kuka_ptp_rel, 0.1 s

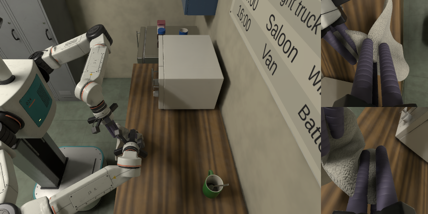R joints 97 62 80 97 135 70 0, 601 -139 1035, -6 89 -45, 13 46 88, 12. L joints 112 11 88 102 -64 -88 32, 533 -169 1069, 34 -23 -91, -94 -8 -33, 13. Torso joints 704. Camera 725 -676 1842, 1 66 -75, 100 -1 0

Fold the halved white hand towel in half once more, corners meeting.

R: PTP_REL {A1 -0.03, A2 -0.12, A3 0.00, A4 -0.03, A5 0.03, A6 -0.11, A7 0.05}
R: GRIP(6.1)
L: GRIP(7.6)
